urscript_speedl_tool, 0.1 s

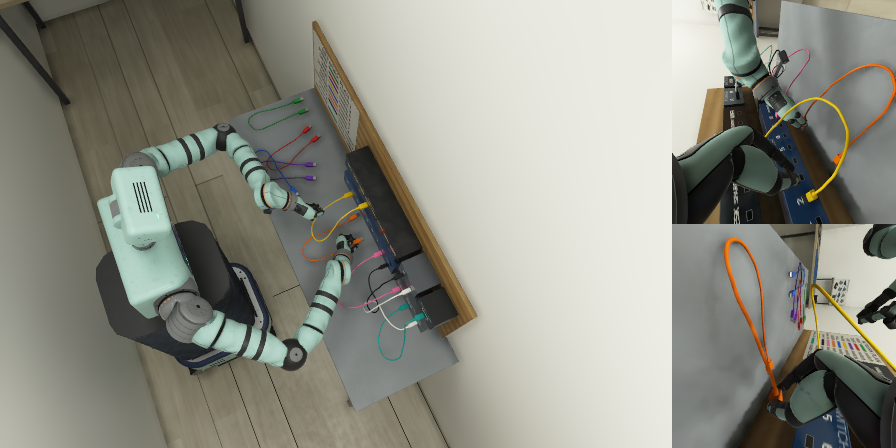R 97 1653 551, 63 70 34, -45 -3 89, 3, tips 12 27 104, 14 49 106, 6 38 53. L -27 1548 635, 49 70 51, -72 0 70, 0, tips 13 -32 105, 14 -47 106, 5 -37 62. Base. Camera 2576, 2 94 35, 100 -2 0

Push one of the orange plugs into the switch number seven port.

speedl(in_tool([-0.088, -0.104, -0.089, 0.07, -0.03, 0.11]), a=5) # right
rq_move(255) # right
set_thumb([0.000, 0.000, 0.000]) # right
set_index([0.000, 0.000, 0.000]) # right
set_middle([0.000, 0.000, 0.000]) # right
speedl(in_tool([0.000, 0.000, 0.000, 0.00, 0.00, 0.00]), a=5) # left
rq_move(255) # left
set_thumb([0.000, 0.000, 0.000]) # left
set_index([0.000, 0.000, 0.000]) # left
set_middle([0.000, 0.000, 0.000]) # left
set_base([0.000, 0.000, 0.00])
